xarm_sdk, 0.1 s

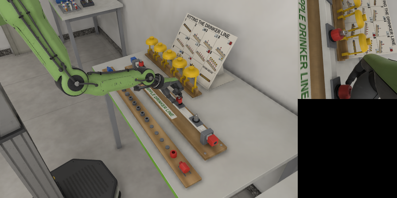R 538 -346 100, 24 -55 -80, 91 40 0, 19, tips 15 23 125, 15 71 125, 6 43 74, -10 40 66. Base. Camera -48 -939 786, 45 63 -63, 78 -62 -7
arm.set_servo_cartesian([537.7, -346.0, 100.0, 179.9, 36.9, 113.8])
arm.set_gripper_position(172)
arm.move_thumb(15.2, 22.6, 124.5)
arm.move_index(15.2, 70.9, 125.1)
arm.move_middle(6.2, 43.2, 74.3)
arm.move_ring(-9.9, 40.4, 66.1)
base.move(0.0, 0.0, 0.0)

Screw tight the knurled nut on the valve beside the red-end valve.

arm.set_servo_cartesian([537.4, -346.1, 100.0, 179.9, 36.9, 113.6])
arm.set_gripper_position(133)
arm.move_thumb(15.2, 27.7, 124.5)
arm.move_index(15.2, 67.9, 125.1)
arm.move_middle(6.1, 43.0, 74.0)
arm.move_ring(-9.9, 40.4, 66.2)
